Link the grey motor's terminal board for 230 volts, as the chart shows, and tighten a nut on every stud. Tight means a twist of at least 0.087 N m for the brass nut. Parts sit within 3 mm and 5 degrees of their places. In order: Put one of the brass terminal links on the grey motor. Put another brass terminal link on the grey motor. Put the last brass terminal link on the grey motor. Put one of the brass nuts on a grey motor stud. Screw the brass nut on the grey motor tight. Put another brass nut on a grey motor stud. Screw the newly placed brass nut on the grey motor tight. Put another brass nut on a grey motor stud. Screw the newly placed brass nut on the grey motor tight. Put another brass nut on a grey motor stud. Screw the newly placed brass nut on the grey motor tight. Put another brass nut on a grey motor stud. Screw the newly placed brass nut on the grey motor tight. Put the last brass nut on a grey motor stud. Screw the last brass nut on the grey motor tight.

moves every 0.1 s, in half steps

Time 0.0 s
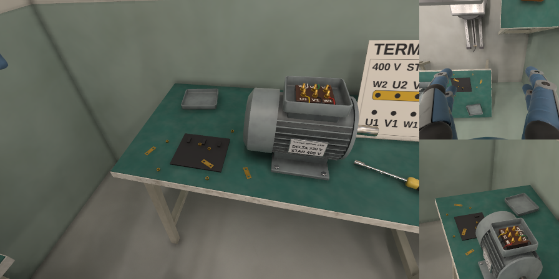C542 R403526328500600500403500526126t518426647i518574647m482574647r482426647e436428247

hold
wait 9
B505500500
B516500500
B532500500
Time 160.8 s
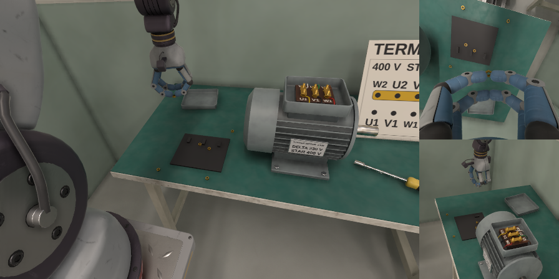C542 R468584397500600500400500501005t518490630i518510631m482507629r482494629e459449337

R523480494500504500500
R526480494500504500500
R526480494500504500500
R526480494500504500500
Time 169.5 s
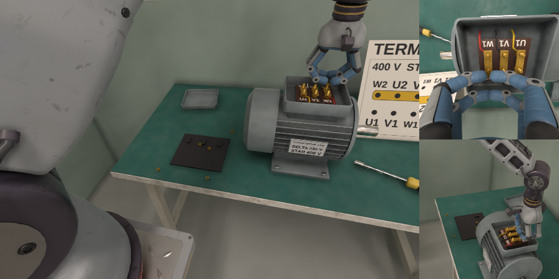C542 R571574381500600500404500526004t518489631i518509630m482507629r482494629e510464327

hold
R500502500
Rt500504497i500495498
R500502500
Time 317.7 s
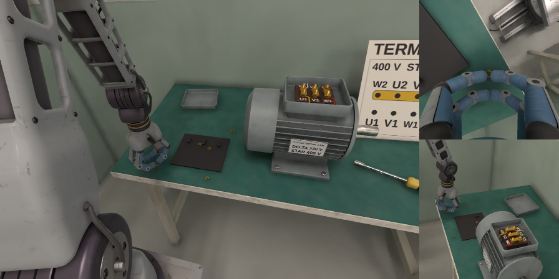C542 R446626366500600500428500431005t518490630i518510630m482506630r482494630e448478326

R503488499500502500500
R504484500
R504478500500502500500
R504476500
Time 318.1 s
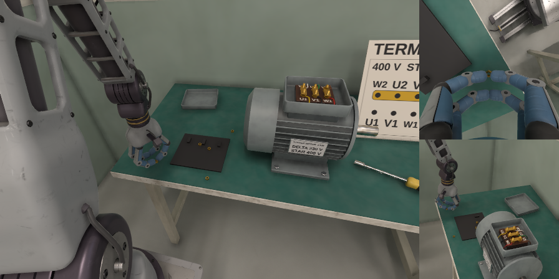C542 R447622366500600500427500432005t518490630i518510630m482506630r482494630e449476322

R504472500498504499500
R506468501
R509464500500504500500
R512464499500504500500
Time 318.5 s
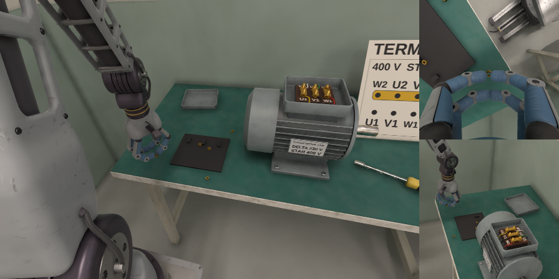C542 R449615366500600500425500434005t518490630i518510630m482506630r482494630e449473316

R513468500500504500500
R515470501500504500500
R517470502t500504498i500495498m500495498r500504498
R518470505500504500500
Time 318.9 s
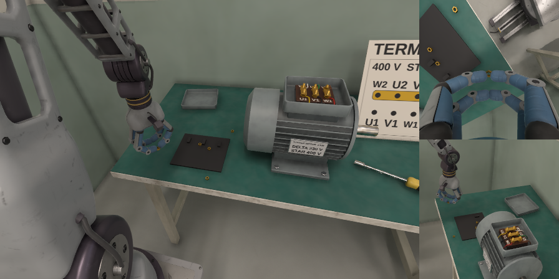C542 R452608366500600500424500435004t518490630i518510631m482506630r482494630e451471310

R519470503
R521472502500504500500
R523474503
R523474503499504497500
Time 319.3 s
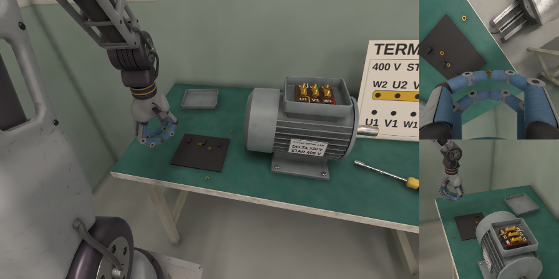C542 R457602367500600500422500438004t518490630i518511631m482506630r482493630e452469305

R525476504
R525476504500504500500
R528478503
R529478502500504500500
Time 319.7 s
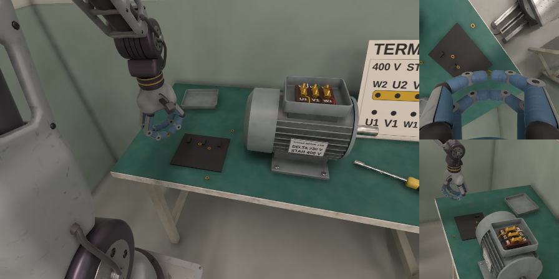C542 R463597368500600500420500440004t518490630i518511631m482506630r482493630e453468301

R529478502
R529478502500504500500
R530480503
R530480503500504500500
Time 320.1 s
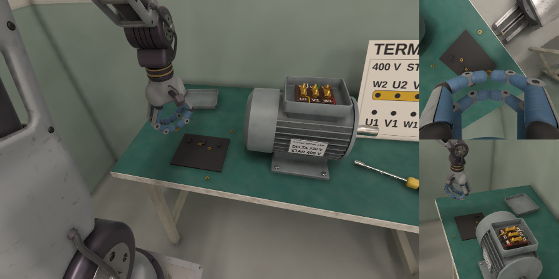C542 R469593368500600500419500442004t518490630i518511631m482506630r482493630e455468299

R529478504
R529478504499504497500
R529480504499504497500
R528480503500504500500
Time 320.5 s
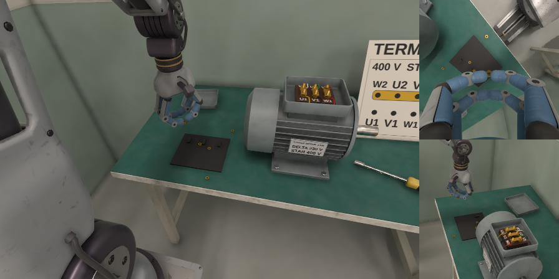C542 R475588369501600500417500444004t518490630i518511631m482506630r482493630e456468297

R530478503500504500500
R530478503
R529480504500504500500
R528482503500504500500
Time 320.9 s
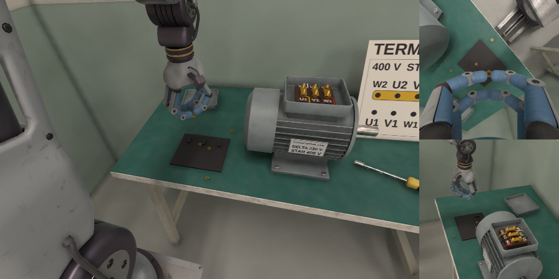C542 R482584370500600500415500447004t518490630i518511631m482506630r482493630e457467296

R528480503500504500500
R528478503
R529480504500504500500
R529482504
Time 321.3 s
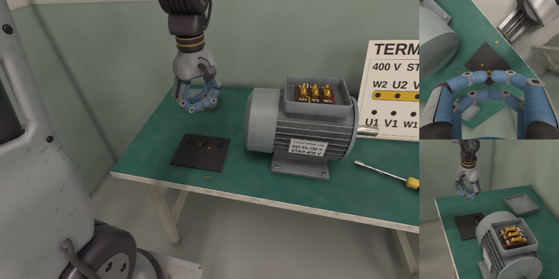C542 R488579371500600500414500449004t518490630i518511631m482506630r482493630e458467295

R529484504500504500500
R531482505501504498500
R531484505
R531486505498504499500
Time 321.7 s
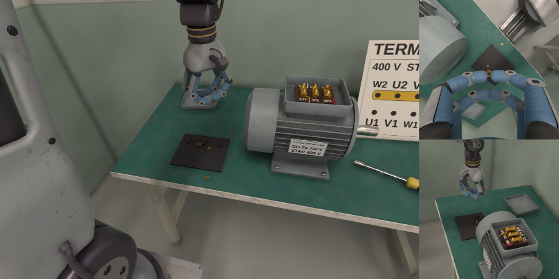C542 R494575372500600500413501451004t518490630i518511631m482506630r482493630e460468296

R520494504
R506498501
hold
hold
R514494503
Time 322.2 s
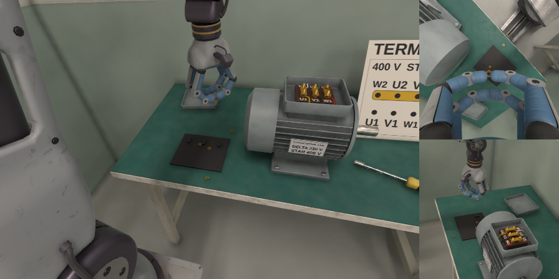C542 R496575372501600500412500452004t518490630i518511631m482506630r482493630e461468297

R527488505502502501500
R533486506502504501500
R530486507500504500500
R530488507498504499500
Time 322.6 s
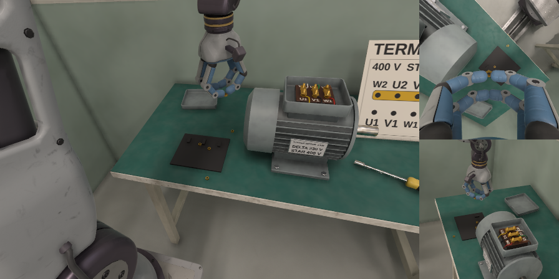C542 R503572373500600500411500454004t518490630i518511631m482506630r482493630e463468298

R532488508500504500500
R533488506500504500500
R533486506i500494497
R533486506501504498500
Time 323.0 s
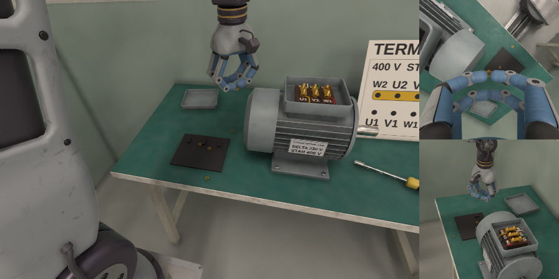C542 R510569375500600500410500456004t518490630i518511631m482506630r482493630e465469300

R533486506
R533488506500504500500
R533490506500504500500
R534488505500504500500
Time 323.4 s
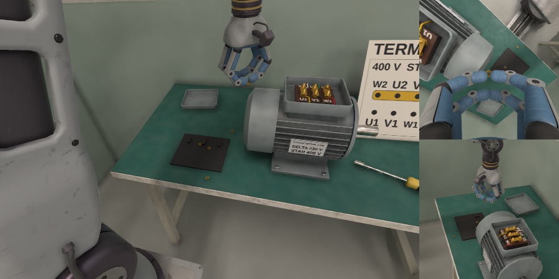C542 R517566376500600500409500459004t518490630i518510631m482506630r482493630e468470302

R534488505
R532492508500504500500
R532494508
R533494506500504500500
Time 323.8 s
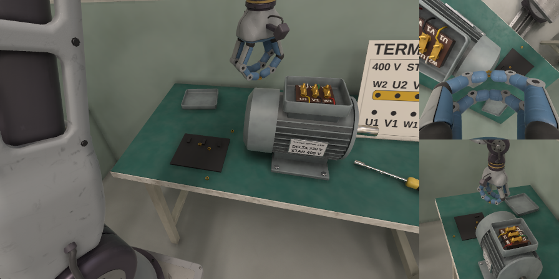C542 R524564378500600500408500461004t518490630i518510631m482506630r482493630e472472304

R535492507
R537494506501504498500
R536494506
R535496507498504499500
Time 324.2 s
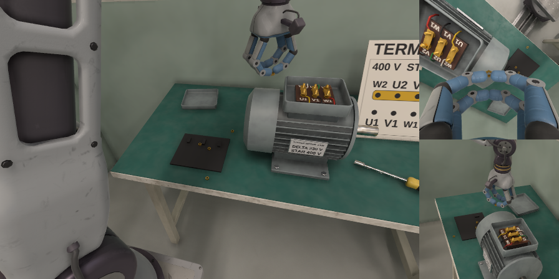C542 R532563379500600500407501463004t518490630i518510631m482506630r482493630e476473307

R533498506
R536500506500504500500
R536500506
R536502506500504500500
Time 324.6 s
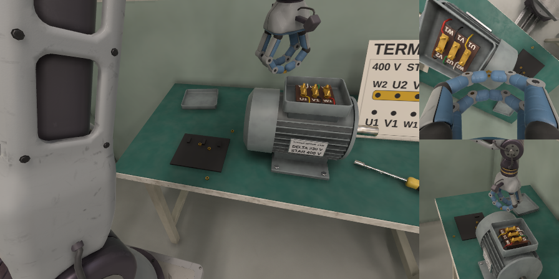C542 R540563380500600500406500466004t518490630i518510631m482506630r482493630e480476310

R537502504500504500500
R537502504501504498500
R535504503501504498500
R537504504500504500500
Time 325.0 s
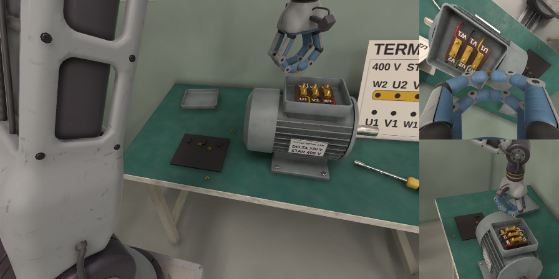C542 R548564381501600500405501469004t518490630i518510631m482506630r482493630e485478312

R537504504500504500500
R536504506
R534502505500504500500
R534506505500504500500
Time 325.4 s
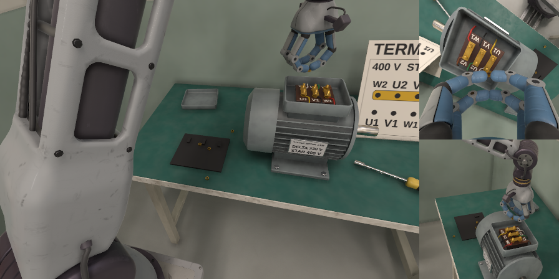C542 R555564382500600500404500472004t518490630i518510631m482506630r482493630e490482315

R532508504500504500500
R526514503
R520518501501502498500
R512518502501502498500
